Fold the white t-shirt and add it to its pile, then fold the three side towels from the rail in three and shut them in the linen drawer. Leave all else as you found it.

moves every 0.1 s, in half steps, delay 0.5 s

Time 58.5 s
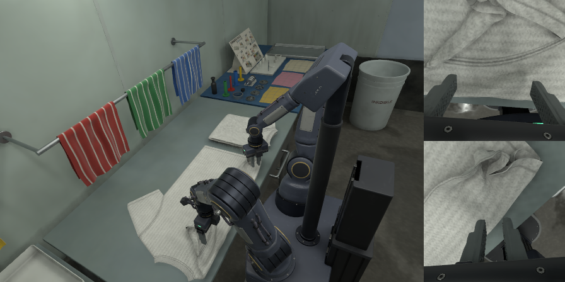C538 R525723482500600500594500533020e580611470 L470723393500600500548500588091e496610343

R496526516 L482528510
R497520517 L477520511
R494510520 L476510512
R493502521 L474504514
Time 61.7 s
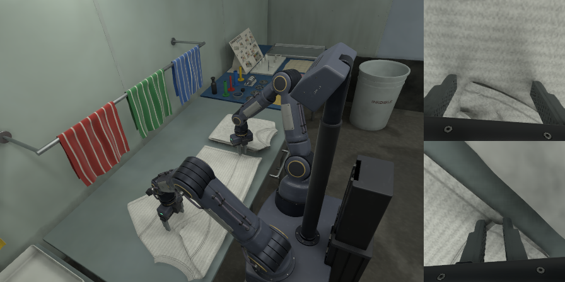C538 R511731515500600500594500534020e557616484 L431732416500600500548500588091e470623370

R500490500 L497492500
hold
hold
hold
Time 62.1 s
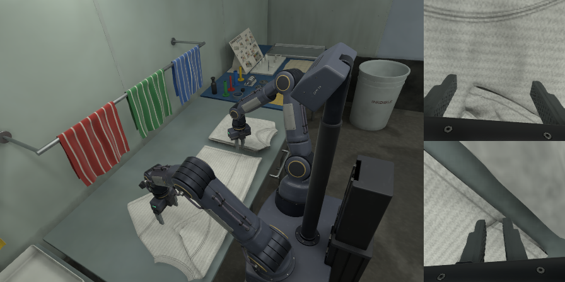C538 R509723518500600500594500534020e559615482 L425723419500600500548500588091e470623370

R501500499
hold
R501500499e493492507 L501500499e496494507
R501500499e487486510 Le493488510
Re483482511 Le489484511
Re481480513 Le489484511
Re480476514 Le487480513
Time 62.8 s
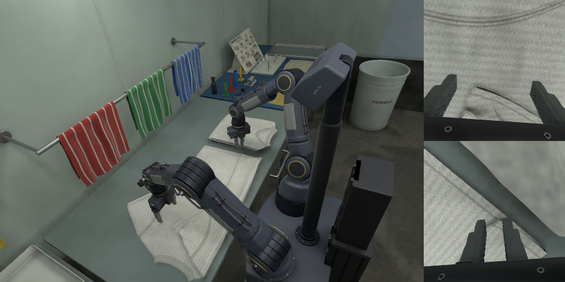C538 R508721518500600500594500534020e560615482 L424722419500600500548500588091e470623370

R501500499e477476517 L501500499e486478514
Re476474518 Le483478514
Re474474520 Le483476514
Re474472520 Le483476517
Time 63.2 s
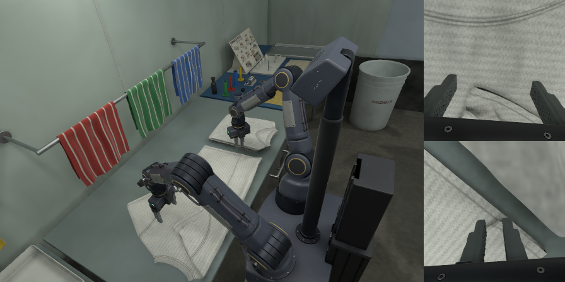C538 R508721518500600500594500534020e558613483 L424722419500600500548500588091e469620371

Re473474518 Le483476517
Re473476518 Le483478517
Re474478520 Le481480515
Re474478520 Le483480514
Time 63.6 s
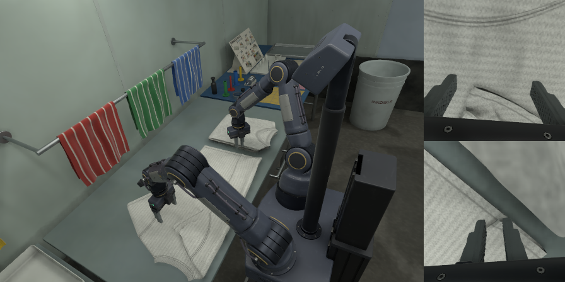C538 R508721518500600500594500534020e554607486 L424722419500600500548500588091e466616374

Re474478520 L501498499e483480517
R501498499e476482518 Le484482515
Re479484515 Le487486513
Re483488511 L501498499e489488511
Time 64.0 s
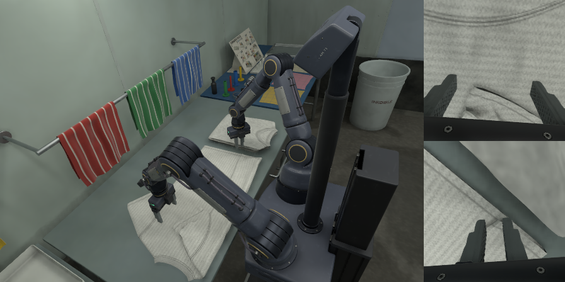C538 R508721518500600500594500534020e549602490 L424722419500600500548500588091e463610377

R501496499e487490510 Le491492508
Re490492507 L501496499e493494507
Le496496504
hold
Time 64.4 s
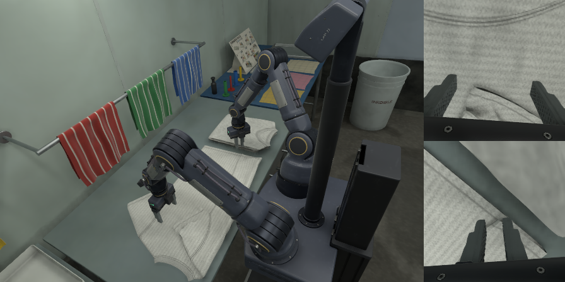C538 R508722518500600500594500534020e544597493 L424722419500600500548500588091e460606380

hold
hold
B503499500
B512494499
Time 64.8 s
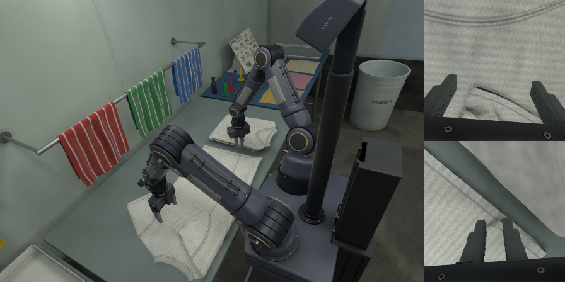C538 R508721518500600500594500534020e541595495 L424722419500600500548500588091e458604382

B525488499
B531484498
B528486498
B515492499
hold
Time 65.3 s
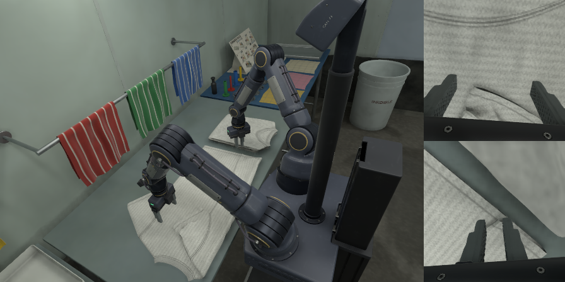C538 R508721519500600500594500534020e540595496 L423722420500600500548500588091e458603382

hold
hold
hold
hold
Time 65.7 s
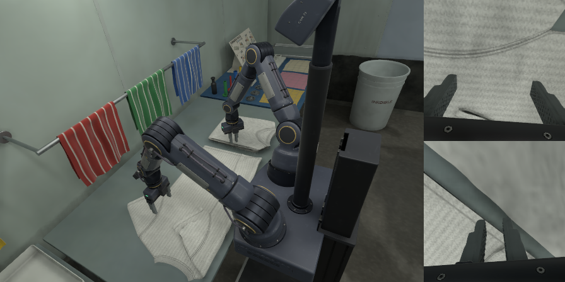C538 R501722530500600500594500533020e534595506 L416723431500600500548500588091e451603393

hold
hold
hold
hold
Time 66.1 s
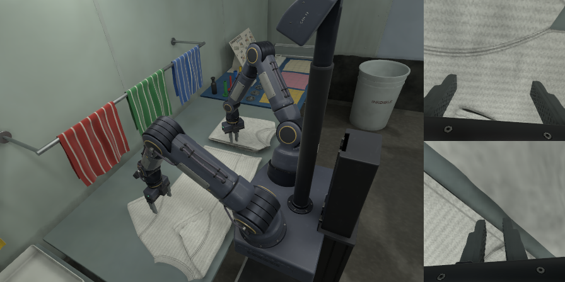C538 R501721530500600500594500533020e534594507 L416722431500600500548500588091e450603393

R499498499500496500514 L499500499500502500460
R496498499500490500500 L496500501500506500460
R492500500500484500500 L491500503500512500460
R487500501500476500500 L487498504500516500460
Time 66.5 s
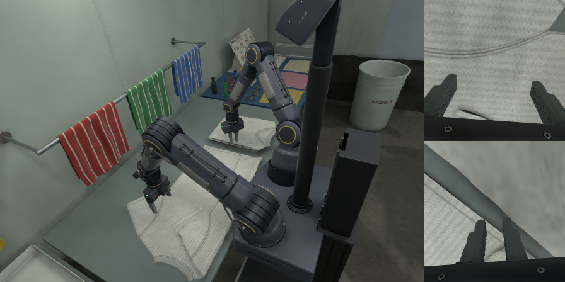C538 R501721530500600500594500533020e533594507 L416722431500600500548500588091e450603394

R483500503500470500500 L483500503500520500460
R482500504500466500500 L480500503500524500500
R479502504500462500500 L480502505500526500500
R480502503500462500500 L479500507500526500500
R480502503500462500500 L480500505500526500500
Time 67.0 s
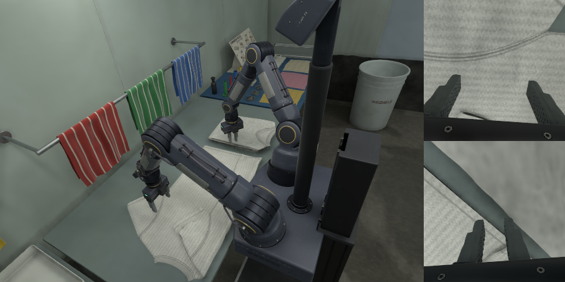C538 R500721530500600500593500538024e533595507 L415722432500600500551500586081e450604393

R479500504501462501500 L480500505501526501500
R479500504501462501500 L482502507501526501500
R480500503500462500500 L482502507500526500500
R480502503500464500500 L482502507500526500500
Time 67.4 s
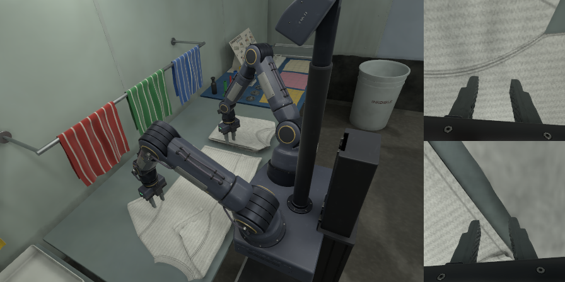C538 R496722531500600500580500560034e533597509 L411722433500600500565500576034e447607393

R479500504500464500500 L480502505500524500500
R480500503500462500500 L480502505500524500500
R479498504500462500500 L482500504500526500500
R480500505500462500500 L480500505500526500500
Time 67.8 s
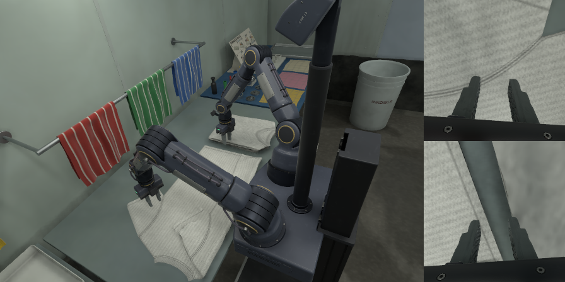C538 R492722532499600500561500579034e532599511 L407723434500600500578500562034e444610392

R480500505501464501500 L480498505501526501500
R482502504501464501500 L480500505501524501500
R483500503500462500500 L479500507500526500500
R480502503500462500500 L479502507500526500500
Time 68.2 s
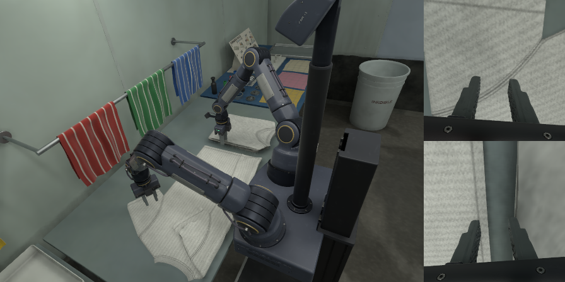C538 R487723533500600500538500593034e531602513 L402724436500600500588500547034e442613391

R479502504500464500500 L482500507500526500500
R480502503500464500500 L483500505500524500500
R482500504501464501500 L482500504500524500500
R480500503500462500500 L480500505501526501500
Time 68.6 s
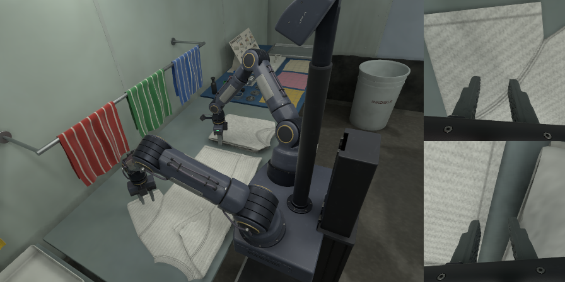C538 R483723534499600500512500599034e531604516 L398724437500600500595500530034e440617391

R479500504500462500500 L480500505501526501500
R479500504500464500500 L480500505500524500500
R480500503501464501500 L480500505500524500500
R477500503501462501500 L480502508500526500500
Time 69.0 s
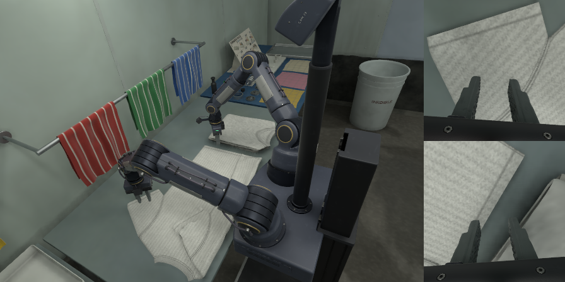C538 R479724535500600500485500599034e530608518 L394724439500600500599500512034e438621391

R479498504501462499500 L479500507500526500500
R479500504500462500500 L482500507500526500500
R480500505500464500500 L480500505501524501500
R480500505500464500500 L483502505501526501500
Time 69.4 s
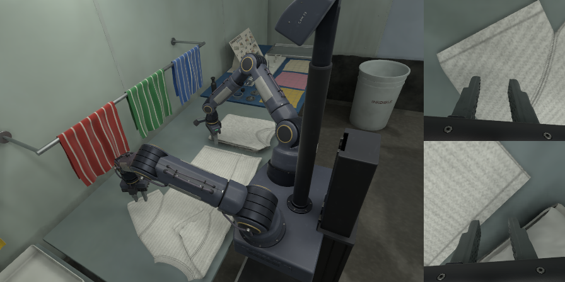C538 R475724536500600500462500593034e528611520 L390724440500600500600500496034e436625391

R480500503500464500500 L482502507500524500500
R480506503501466501500 L483504505500524500500
R484512504501470501500 L484508504500520500500
R490518501500480500500 L489516503500514500500
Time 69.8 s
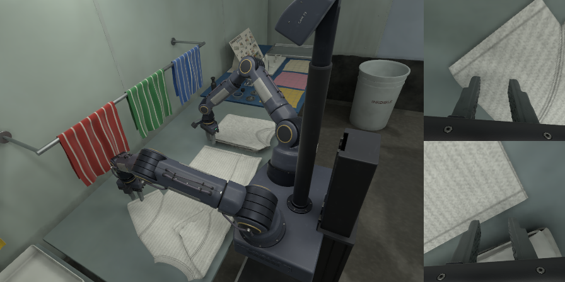C538 R469724537500600500436500577034e527614521 L385725442500600500597500476034e435630393

R494526500500486500500 L491524503501510501500
R496532501 L496530501
R499532501 L500530500
R499526499e494526508 L501524499
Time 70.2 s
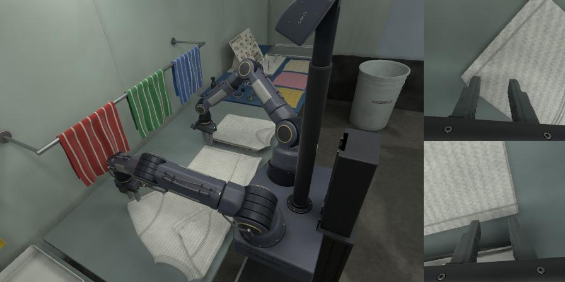C538 R465725539500600500418500558034e525618522 L381726444500600500591500459034e434635395

R499514499 L500514497
R501504499
L501500499
L501498499
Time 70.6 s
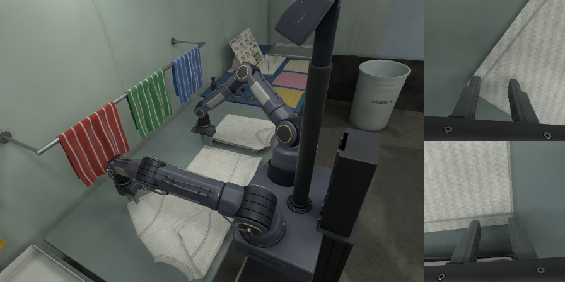C538 R463730539500600500413500548034e523623524 L379730444500600500588500452034e433641396

hold
R501500499
R503504497 L500504492
R506510497 L499510487
